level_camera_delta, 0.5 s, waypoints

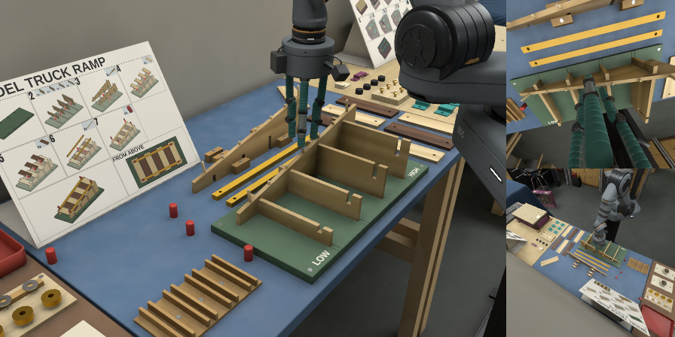R 103 466 951, -1 100 1, 16 -1 99, 37. Base. Camera 572, 0 50 87, 100 0 0

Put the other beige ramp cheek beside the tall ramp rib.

R411503627499500500500 B500500500
